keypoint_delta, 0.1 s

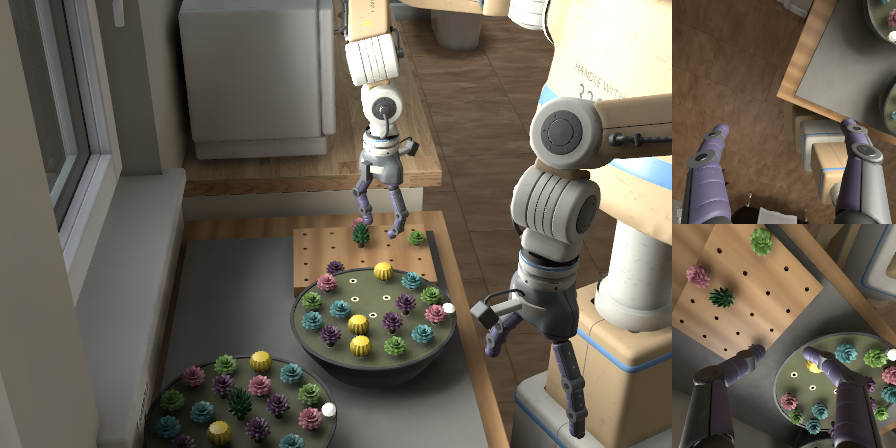R 62 824 1332, -1 100 -1, 65 0 -76, 43, tips 0 -30 146, 0 30 146. L 208 682 757, 0 100 0, -47 0 88, 126, tips 0 75 146, 0 -74 147. Base. Camera 982, -1 53 85, 100 2 0

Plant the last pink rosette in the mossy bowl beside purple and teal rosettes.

R490500546490499498509500505t500501500 L500500500500501499500501499 B500500500
